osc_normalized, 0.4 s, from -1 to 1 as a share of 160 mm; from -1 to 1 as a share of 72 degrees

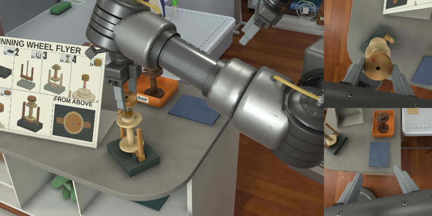R 508 -207 289, 47 28 -84, 50 -86 0, 66. L 616 172 214, 0 0 -100, 32 -95 0, 54. Camera -179 813 898, 59 -57 -58, -72 -70 -4

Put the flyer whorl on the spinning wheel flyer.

[0.000, 0.000, 0.000, 0.000, 0.000, 0.000, -0.19, 0.002, 0.001, -0.028, 0.000, 0.000, 0.000, 0.20]
